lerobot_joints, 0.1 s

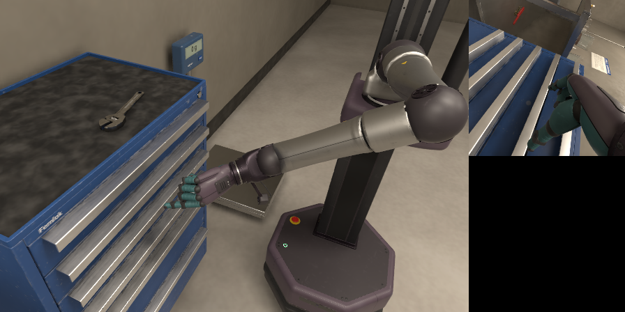R joints -9 83 -53 104 21 -44 -26, 500 -412 77, 0 -94 -34, 100 0 0, 72, tips 15 -13 122, 16 103 125, 6 44 74, -10 41 66, -21 39 60. Torso joints 680. Camera 1016 -73 659, -74 -29 -61, -40 92 5
{"j1.pos": -8.7, "j2.pos": 83.3, "j3.pos": -52.6, "j4.pos": 104.1, "j5.pos": 21.1, "j6.pos": -43.7, "j7.pos": -26.4, "grip.pos": 75, "thumb_x.pos": 15.2, "thumb_y.pos": -13.5, "thumb_z.pos": 122.3, "index_x.pos": 16.2, "index_y.pos": 102.7, "index_z.pos": 124.8, "middle_x.pos": 6.2, "middle_y.pos": 43.7, "middle_z.pos": 74.0, "ring_x.pos": -9.7, "ring_y.pos": 40.6, "ring_z.pos": 66.1, "little_x.pos": -21.1, "little_y.pos": 38.9, "little_z.pos": 59.8, "t1.pos": 680.3}

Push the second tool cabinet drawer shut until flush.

{"j1.pos": -16.2, "j2.pos": 81.0, "j3.pos": -52.4, "j4.pos": 109.3, "j5.pos": 25.4, "j6.pos": -41.7, "j7.pos": -28.3, "grip.pos": 74, "thumb_x.pos": 15.5, "thumb_y.pos": -11.9, "thumb_z.pos": 122.7, "index_x.pos": 15.9, "index_y.pos": 105.8, "index_z.pos": 123.3, "middle_x.pos": 6.3, "middle_y.pos": 43.3, "middle_z.pos": 73.5, "ring_x.pos": -9.8, "ring_y.pos": 40.0, "ring_z.pos": 65.4, "little_x.pos": -20.9, "little_y.pos": 38.8, "little_z.pos": 59.8, "t1.pos": 680.3}
